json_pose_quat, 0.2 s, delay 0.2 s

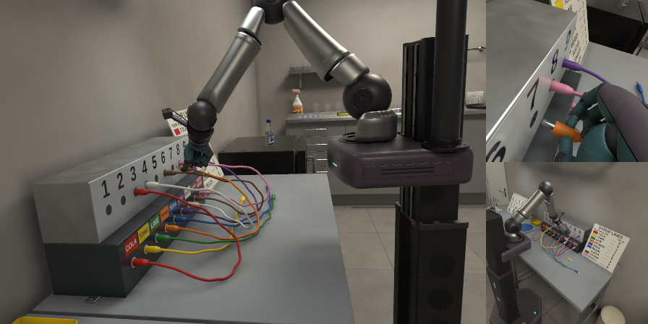R 568 -143 161, 43 -6 -90, -13 -99 0, 2, tips 17 34 106, 18 58 108, 6 45 63, -10 42 56, -22 42 51. Base. Camera 313 925 416, 7 -97 -21, -100 -6 -7
{"arm": {"position": [0.568, -0.143, 0.161], "rotation": [0.015, 0.973, -0.065, 0.222], "gripper": 0.002, "thumb": [0.017, 0.034, 0.106], "index": [0.018, 0.058, 0.108], "middle": [0.006, 0.045, 0.063], "ring": [-0.010, 0.042, 0.056], "little": [-0.022, 0.042, 0.051]}, "base": [0.000, 0.000, 0.000]}

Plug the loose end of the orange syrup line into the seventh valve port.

{"arm": {"position": [0.570, -0.144, 0.159], "rotation": [0.015, 0.972, -0.065, 0.224], "gripper": 0.000, "thumb": [0.020, 0.051, 0.096], "index": [0.022, 0.042, 0.097], "ring": [-0.010, 0.043, 0.056]}}
